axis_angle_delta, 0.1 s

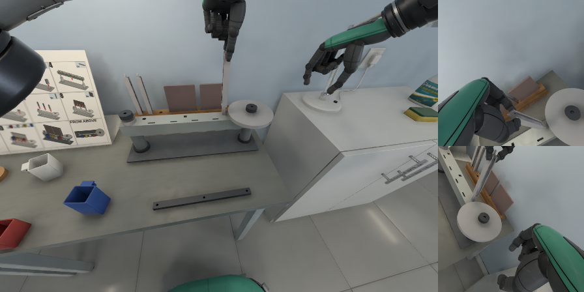R 553 -325 253, 0 0 -100, 83 55 0, 29, tips 15 16 124, 15 77 126, 6 44 74, -10 40 66, -21 39 60. L 619 -92 304, 0 0 -100, -100 -3 0, 1, tips 16 -34 124, 16 -56 124, 7 -45 63, -10 -43 56, -21 -42 51. Base. Head -8 30. Camera 218 -13 410, 67 -12 -73, -13 -99 4

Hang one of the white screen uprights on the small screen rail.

right position: 0.0 0.0 0.0; gripper: 2.9; thumb: 0.0 0.0 0.0; index: 0.0 0.1 0.0; middle: 0.0 0.0 0.0; ring: 0.0 0.0 0.0; little: 0.0 0.0 -0.1
left position: -0.1 0.0 -0.3; gripper: 0.0; thumb: 0.1 -1.7 -0.6; index: 0.3 1.8 -0.7; middle: 0.0 0.0 0.0; ring: 0.0 0.0 0.0; little: 0.0 0.0 0.0
base: 0.0 0.0 0.0
